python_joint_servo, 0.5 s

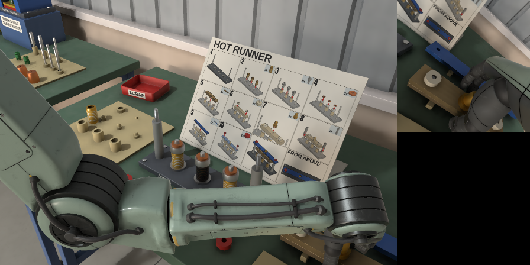R joints 14 22 75 29 -74 -55, 680 -39 37, 1 -1 -100, 78 63 0, 60, tips 20 17 149, 31 96 150, 8 97 150, -13 50 74. Torso joints 730. Base. Camera 341 -407 597, 16 81 -56, 98 -20 -1
arm.servo_j([0.244, 0.384, 1.313, 0.511, -1.299, -0.967])
arm.gripper.move(0.060)
arm.move_thumb(0.020, 0.017, 0.149)
arm.move_index(0.031, 0.096, 0.150)
arm.move_middle(0.008, 0.097, 0.150)
arm.move_ring(-0.013, 0.050, 0.074)
torso.move(0.730)
base.move(0.000, 0.000, 0.000)

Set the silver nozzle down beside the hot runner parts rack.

arm.servo_j([0.202, 0.343, 1.579, 0.474, -1.479, -0.822])
arm.gripper.move(0.065)
arm.move_thumb(0.020, 0.015, 0.149)
arm.move_index(0.031, 0.097, 0.150)
arm.move_middle(0.008, 0.098, 0.150)
arm.move_ring(-0.013, 0.049, 0.079)
base.move(0.000, 0.000, 0.001)
